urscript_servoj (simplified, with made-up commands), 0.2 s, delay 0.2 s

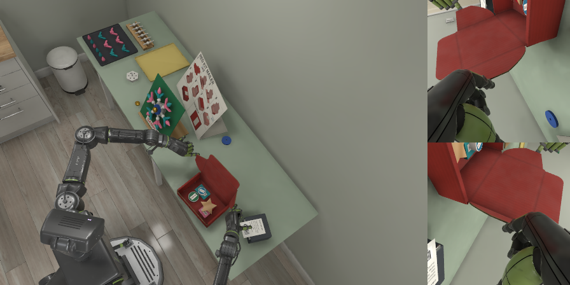R joints 101 51 -108 91 90 -16 -65, 659 -201 1030, 86 -8 -50, 7 100 -5, 72, tips 15 -12 123, 15 108 123, 6 43 74, -10 40 66, -21 39 59. L joints 91 57 -93 92 91 -23 -74, 653 242 1032, 86 10 -50, -9 99 5, 74, tips 15 12 123, 15 -110 122, 6 -43 74, -10 -40 66, -21 -39 60. Torso joints 397. Base. Camera 224 -346 2444, 34 34 -88, 82 -57 10
right: servoj([1.7710, 0.8948, -1.8839, 1.5963, 1.5731, -0.2862, -1.1424])
right: rq_move(63)
right: set_thumb([0.015, -0.012, 0.123])
right: set_index([0.015, 0.108, 0.123])
right: set_middle([0.006, 0.043, 0.074])
right: set_ring([-0.010, 0.040, 0.066])
right: set_little([-0.021, 0.039, 0.059])
left: servoj([1.5915, 0.9997, -1.6207, 1.6024, 1.5931, -0.4069, -1.2886])
left: rq_move(60)
left: set_thumb([0.015, 0.012, 0.123])
left: set_index([0.015, -0.110, 0.122])
left: set_middle([0.006, -0.043, 0.074])
left: set_ring([-0.010, -0.040, 0.066])
left: set_little([-0.021, -0.039, 0.060])
set_torso([0.397])
set_base([0.000, 0.000, 0.0000])

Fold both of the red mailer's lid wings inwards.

right: servoj([1.7719, 0.8909, -1.8864, 1.5949, 1.5653, -0.2862, -1.1331])
right: rq_move(56)
right: set_index([0.016, 0.113, 0.121])
right: set_middle([0.006, 0.044, 0.074])
left: servoj([1.5940, 0.9968, -1.6202, 1.6034, 1.5901, -0.4073, -1.2829])
left: rq_move(58)
left: set_index([0.014, -0.113, 0.121])
left: set_middle([0.006, -0.044, 0.074])
left: set_little([-0.021, -0.039, 0.059])
set_base([0.000, 0.000, -0.0004])
